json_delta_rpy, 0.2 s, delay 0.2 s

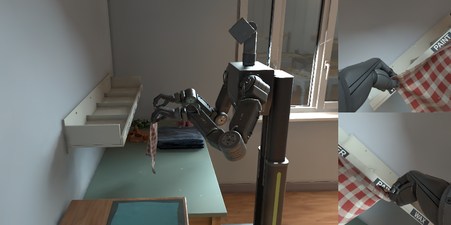R 532 -126 377, 72 0 -69, 69 0 72, 0, tips 15 36 102, 18 48 104, 3 47 105, -10 44 102, -24 45 92. L 531 125 380, 71 -12 -69, -68 13 -72, 0, tips 10 -35 105, 18 -42 106, 2 -43 106, -10 -38 102, -23 -40 91. Base. Camera 453 1501 867, 0 -95 -31, -100 0 -2

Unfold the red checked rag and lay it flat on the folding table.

{}
